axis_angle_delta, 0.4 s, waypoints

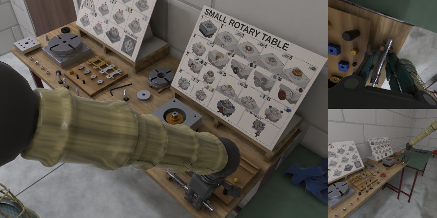R 556 -751 882, 1 17 -99, -100 8 0, 30. Base. Camera 181 -946 1650, 53 45 -71, 65 -76 0

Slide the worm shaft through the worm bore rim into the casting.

position: -0.1 -0.2 -0.1; rotation: -0.92 0.21 -0.33 0.1; gripper: 2.1
base: 0.0 0.0 0.0
